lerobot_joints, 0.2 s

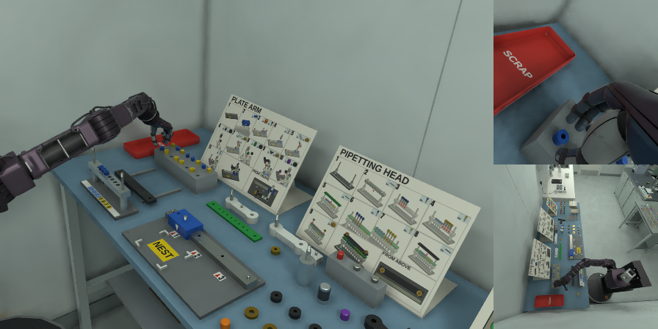R joints 111 8 -118 54 96 -55 46, 679 -18 93, -1 0 -100, 100 5 -1, 28, tips 12 19 104, 20 60 105, 5 59 105, -8 34 55, -18 33 50. Torso joints 532. Base. Camera -198 -1293 800, 65 61 -45, 71 -70 7
{"j1.pos": 110.6, "j2.pos": 8.2, "j3.pos": -118.1, "j4.pos": 54.2, "j5.pos": 96.0, "j6.pos": -54.8, "j7.pos": 45.5, "grip.pos": 34, "thumb_x.pos": 12.3, "thumb_y.pos": 19.2, "thumb_z.pos": 104.4, "index_x.pos": 20.2, "index_y.pos": 59.6, "index_z.pos": 105.4, "middle_x.pos": 5.1, "middle_y.pos": 59.3, "middle_z.pos": 104.8, "ring_x.pos": -8.0, "ring_y.pos": 33.9, "ring_z.pos": 55.5, "little_x.pos": -18.1, "little_y.pos": 32.6, "little_z.pos": 49.8, "t1.pos": 532.0, "forward.pos": 0.0, "left.pos": 0.0, "turn_left.pos": 0.0}

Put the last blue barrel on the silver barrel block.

{"j1.pos": 108.5, "j2.pos": 7.8, "j3.pos": -118.7, "j4.pos": 53.9, "j5.pos": 94.0, "j6.pos": -52.6, "j7.pos": 47.0, "grip.pos": 35, "thumb_x.pos": 12.4, "thumb_y.pos": 19.2, "thumb_z.pos": 104.4, "index_x.pos": 20.2, "index_y.pos": 59.7, "index_z.pos": 105.4, "middle_x.pos": 5.1, "middle_y.pos": 59.3, "middle_z.pos": 104.7, "ring_x.pos": -8.0, "ring_y.pos": 33.3, "ring_z.pos": 55.8, "little_x.pos": -17.7, "little_y.pos": 32.5, "little_z.pos": 49.4, "t1.pos": 531.9, "forward.pos": 0.0, "left.pos": 0.0, "turn_left.pos": 0.0}
